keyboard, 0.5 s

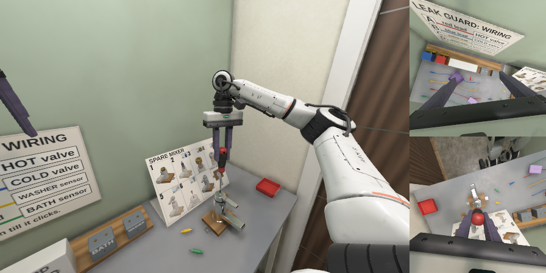R 63 238 452, 1 100 -4, -95 0 -31, 31. L -398 95 212, -16 95 27, 42 -19 89, 128. Base. Camera 555, 0 33 94, 100 0 0

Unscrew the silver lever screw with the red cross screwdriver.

R> f1 q34 x31
